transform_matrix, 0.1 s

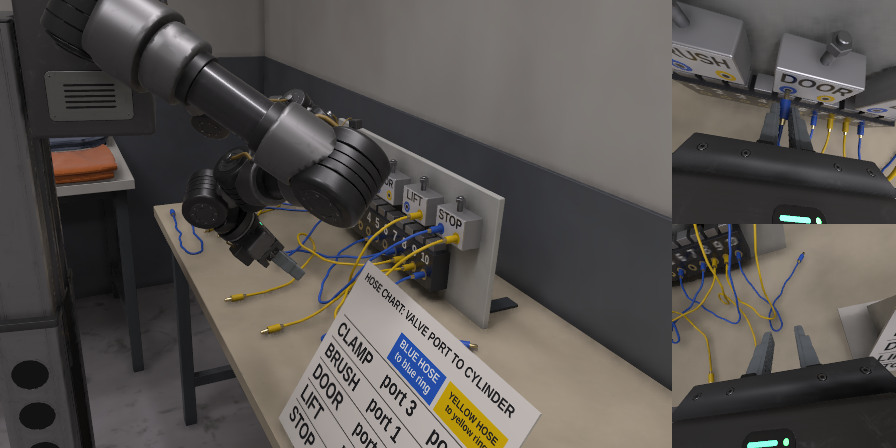R 348 -166 196, 69 13 -71, 18 -98 0, 30. L 605 241 197, 63 12 -77, 18 -98 0, 14. Base. Camera 155 -1164 687, 24 90 -37, 97 -25 3
right matrix: 0.697 0.182 0.693 0.348 0.128 -0.983 0.129 -0.166 0.705 -0.001 -0.709 0.196; gripper: 0.030
left matrix: 0.755 0.177 0.632 0.605 0.134 -0.984 0.115 0.241 0.642 -0.002 -0.767 0.197; gripper: 0.014
base: 0.000 0.000 0.000

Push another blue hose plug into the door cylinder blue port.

left matrix: 0.755 0.176 0.631 0.611 0.134 -0.984 0.114 0.242 0.642 -0.002 -0.767 0.197; gripper: 0.000
